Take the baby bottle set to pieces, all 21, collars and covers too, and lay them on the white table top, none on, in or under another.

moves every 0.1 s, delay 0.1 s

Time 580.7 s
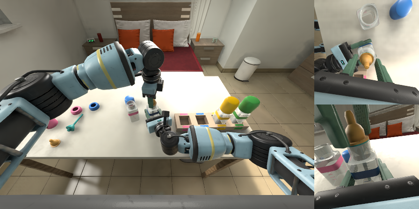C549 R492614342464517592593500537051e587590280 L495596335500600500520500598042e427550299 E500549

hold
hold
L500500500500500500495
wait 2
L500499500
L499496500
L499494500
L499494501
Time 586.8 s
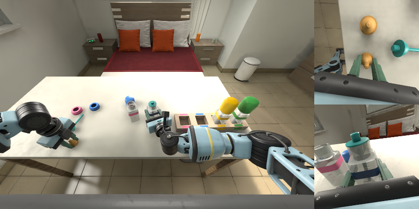C549 R492615342464517592593500537051e587591280 L403627301500600500520500598027e357555241 E500549

hold
hold
hold
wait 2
L501479501
L504459503500500500503
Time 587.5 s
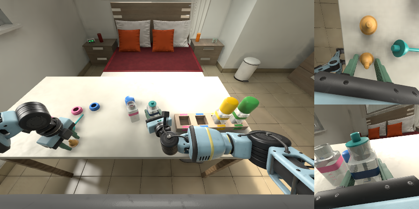C549 R492615342464517592593500537051e587591280 L403627301500600500520500598044e357555241 E500549

L516456507500500496500
L529464511499500492494
L538471515498500491500
L541475517497500490500
L543476519497500489500e514502532
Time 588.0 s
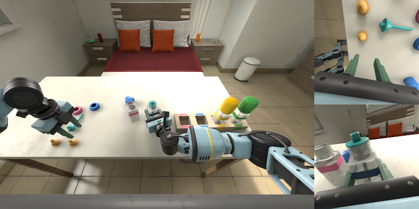C549 R492615342464517592593500537051e587591280 L416606306511599498520499598041e359553247 E500549

L543475520498500489496e516500532
L544475519498500489500e518501531
L543475519498500489500e519501529
L544478519498500489500e520502529
L544480519498500489497
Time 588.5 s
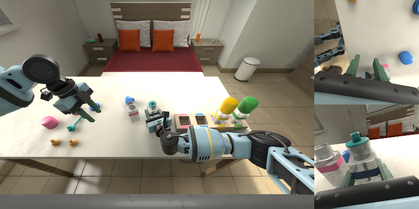C549 R492616342464517592593500537051e587591280 L440593317531595494520500598037e368554264 E500549

L546483518498500489507
L547485518499500489500
L548491517499500490500
L549496516499500491500
L549499516499500492500e531505523
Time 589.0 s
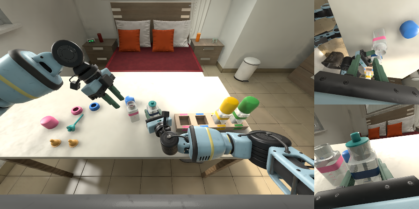C549 R492615342464517592593500537051e587591280 L465585326548587490520500598034e382556279 E500549

L549500516499500492497e532504521
L549500516499499492507
L548503515499499492500
L538507512499500493500
L526513509500500495500
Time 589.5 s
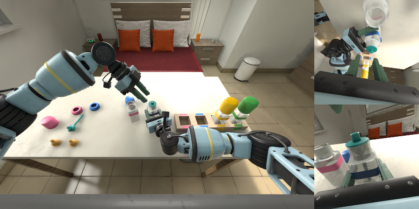C549 R492616342464517592593500537051e587591280 L492586334560579488520500598034e400560290 E500549

L512517505
L504517501
L501510500
L500504500500500500500
L499500500
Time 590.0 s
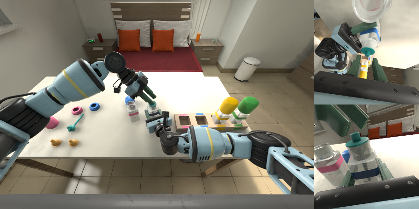C549 R492616342464517592593500537051e587591280 L497593336563577488520499598031e406565292 E500549

hold
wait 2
L500503500
L500506500
L500507500
L500506500
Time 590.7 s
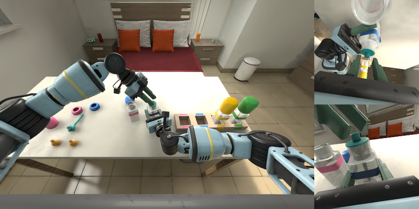C549 R492616342464517592593500537051e587591280 L497594336563577488520499598031e406565291 E500549

L500504500
L500502500
hold
L500500500500500500477
hold
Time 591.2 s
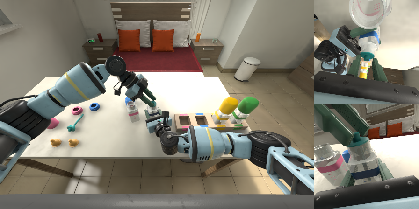C549 R492616342464517592593500537051e587591280 L496596336563577488520499598031e406566291 E500549

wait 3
L500500500500500500495
hold
hold
L500499500
L500497500
L500495500
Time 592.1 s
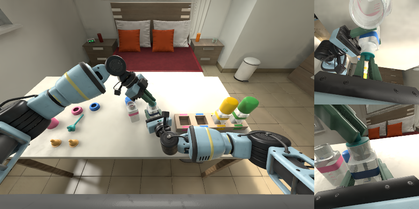C549 R492616342464517592593500537051e587591280 L496596336563577488520500598012e406566291 E500549

L500494500
L500495500
L500495500
L500495500
L500495500
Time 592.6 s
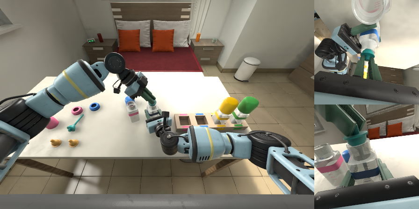C549 R492616342464517592593500537051e587591280 L496593336563577488520500598012e406565292 E500549

L500496500
hold
hold
hold
L500487500e499491503
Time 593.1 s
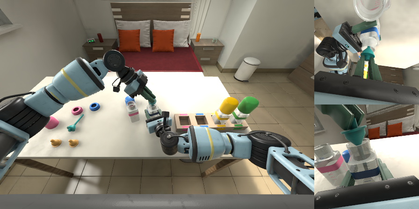C549 R492616342464517592593500537051e587591280 L496592336563577488520500598012e406564292 E500549

L501474500e500484504
L500467500
L500468500
L500469500
L500468500
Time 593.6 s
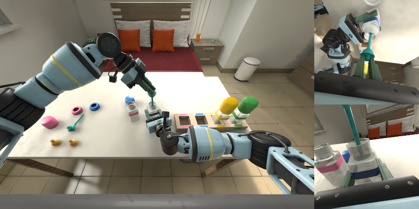C549 R492616342464517592593500537051e587591280 L497578336563577488520499598012e406557293 E500549

L500468500
L500471500
L500482500
L500494500
hold
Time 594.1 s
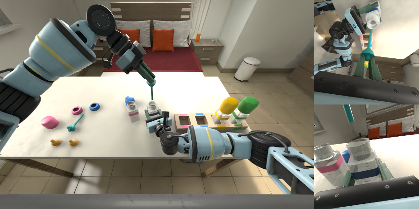C549 R492616342464517592593500537051e587591280 L496564336563577488520500598012e408550295 E500549

L500500500
R500500500500500500521 L498500499500501500500
L488502498504504503500
L476504496508508507500
L470504495510510508500e482492493
L470503494511511508500
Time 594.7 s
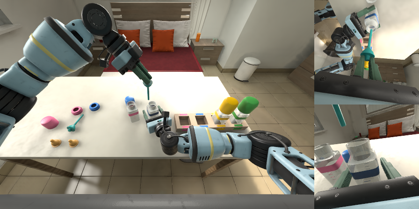C549 R492616342464517592593500537072e587591280 L491565335558580489526495597012e405549294 E500549

L470503495511511508500
R501499499 L470504495510511509500
R504497491 L470504495510510509500
R507494482 L471504495511510508500
R509492478 L471503495510511508500
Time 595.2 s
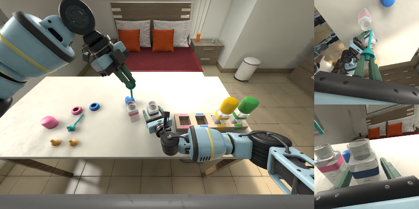C549 R493615341464517592593500537072e588591280 L475567332544590496546481587012e395546289 E500549

R509492478 L471503495510511508500
R509492478 L472504496510510508500
R509492478 L473506496511510508500
R511493479 L473508495511511508500e481497485
R513494480500501500500 L474510494510511508500
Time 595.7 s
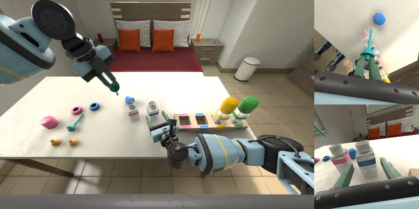C549 R498610328464517592593500537072e594591276 L460569330531595508565473571012e385546283 E500549

R521495483500504500500e514499492 L474512494510510508500
R530497485500507500500e517500489 L475516493510510509500
R535499488500509500500e519501487 L476519493511510508500
R537499489500510500500e519501485 L477520493511510508500
R537498490501510500500e520499485 L477521492510510508500
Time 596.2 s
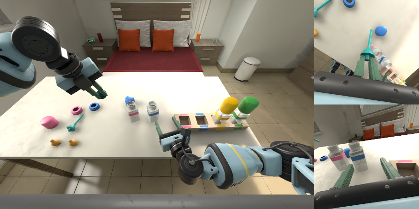C549 R511608319472518594596500528072e603591271 L446577326519596522582472551012e374547273 E500549

R537499490501509500500 L477522492510510508500
R537500491500509500500 L477522492510511508500
R537500492500509500500 L477521493511511508500
R536500495500508500500 L478521493511510508500
R534501497500505500500 L478521492511510508500
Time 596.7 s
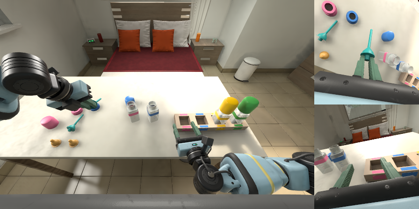C549 R531608314488517598599500512072e614590262 L433588322511592538593477528012e364550259 E500549

R532502499500503500500e523484486 L479521492510510508500
R530502500 L479521492510510508500
R529502502500501500500 L478521492511510508500
R529502502 L478521491511510508500
R529502502500501500500 L479521492511510508500
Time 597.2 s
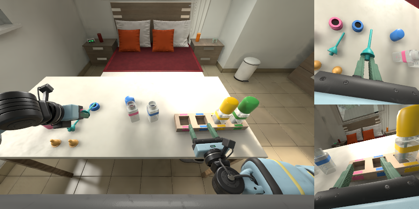C549 R548608313494518598600500506072e626582252 L421600318506584554599489506012e357551241 E500549

R530503503500502500500 L481523493510510507500
R530503503 L486525494507507505500
R530502503 L491527496503504503500
R530502503500501500500 L496529498
R529503503 L499528499
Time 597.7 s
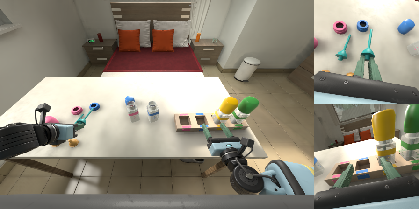C549 R564610314496518598600500504072e636572242 L413613315507575565600500490012e354550230 E500549

R528503502500501500500 L500523500
R527502502 L500517500
R517501501500501500500 L500509500
R506500500
L500500500
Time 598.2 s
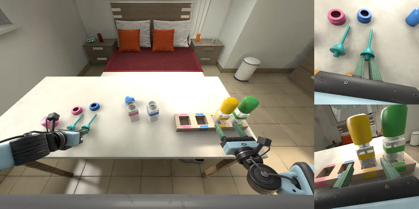C549 R578611315497517598600500503072e641564234 L413623315507576565600500490012e355553232 E500549

hold
L500500500501500500500
hold
L500501500
L500502500
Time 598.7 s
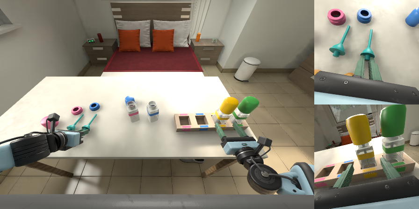C549 R578611315498518598600500502072e641564234 L413624315507575566600500490012e355554232 E500549

L500503500
hold
L500502499
L500502499
L500503500
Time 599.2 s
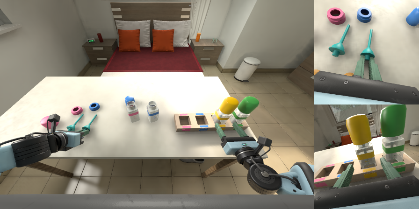C549 R578611315498518598600500502072e641564234 L413625315507575566600500490012e355554232 E500549

L500500500
hold
hold
hold
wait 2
R500501505 L500500500500500500514
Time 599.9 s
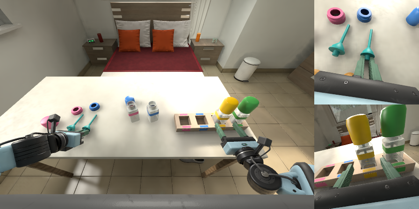C549 R578611315498518598600500502072e641564234 L413625315507575566600500490012e355554232 E500549

R500501510 L500500500500500500515
R500502512
R500502512
R499501512
R499501511 L500499500
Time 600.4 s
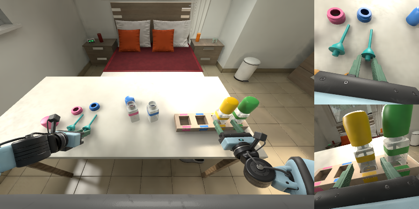C549 R578612321498518598600500502072e640565236 L413625315507575566600500490027e355554232 E500549

R500501510 L500495499
R500501510 L499489498
R500501509 L499487498
R499501509 L500487498
R500501510 L500487499
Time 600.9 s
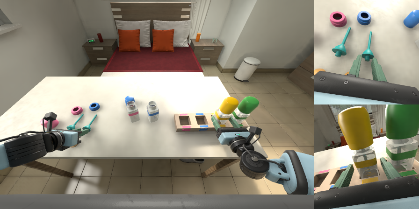C549 R578612326498518598600500502072e639567239 L412620314507575566600500490027e354552230 E500549

R500501510 L500486499500500500506
R500501509 L500481499
R499500509 L500476499500500500506
R500500509 L500473499
R500501509 L500475499
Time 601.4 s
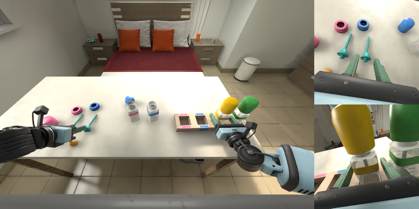C549 R577612331497517598600500502072e638568241 L412610313507575566600500490040e354549228 E500549

L500484499
R500500502 L500494500
hold
hold
R500500500500500500468
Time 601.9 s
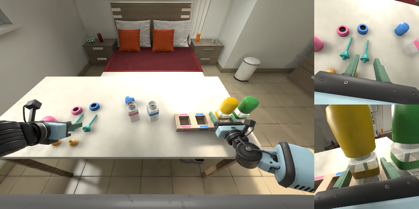C549 R578613333498518598600500502072e637569243 L412604313507575566599500490040e353546226 E500549

hold
hold
hold
hold
hold
R500497500 L505494500497503501504
